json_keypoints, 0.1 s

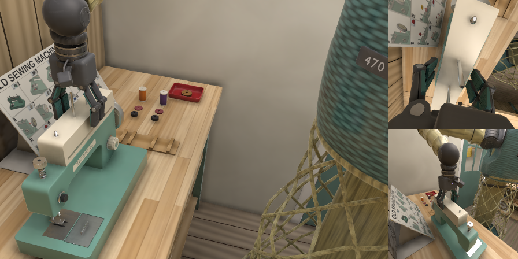R 536 -434 243, 0 0 -100, -77 64 0, 76. Base. Camera 634 264 694, -41 -70 -58, -89 45 9
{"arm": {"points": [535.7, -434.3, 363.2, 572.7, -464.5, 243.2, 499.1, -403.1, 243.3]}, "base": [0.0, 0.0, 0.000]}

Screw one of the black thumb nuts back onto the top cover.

{"arm": {"points": [536.0, -434.0, 371.7, 573.0, -464.3, 251.7, 499.4, -402.9, 251.8]}}
